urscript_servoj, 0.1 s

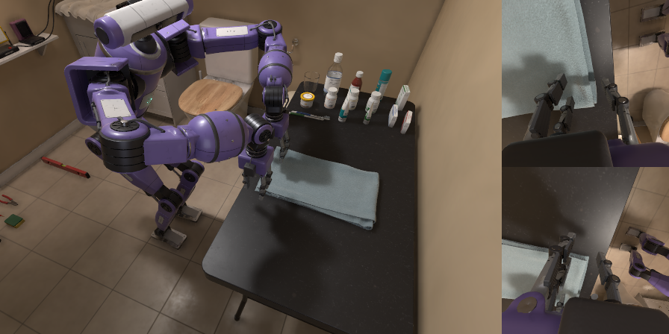R joints 126 73 -95 106 -82 74 -31, 593 -160 95, 0 0 -100, -100 1 0, 50. L joints 118 60 -86 106 87 -77 -17, 588 55 66, 6 0 -100, -100 0 -7, 64. Torso joints 305. Camera 811 -735 833, -26 64 -72, 93 38 0
servoj([2.1905, 1.2747, -1.6578, 1.8487, -1.4338, 1.2956, -0.5466]) # right
rq_move(156) # right
servoj([2.0655, 1.0400, -1.4947, 1.8511, 1.5241, -1.3447, -0.2896]) # left
rq_move(127) # left
set_torso([0.305])

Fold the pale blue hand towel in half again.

servoj([2.1908, 1.2743, -1.6578, 1.8492, -1.4343, 1.2959, -0.5455]) # right
servoj([2.0858, 1.0784, -1.4708, 1.8541, 1.5739, -1.3833, -0.3225]) # left
rq_move(143) # left
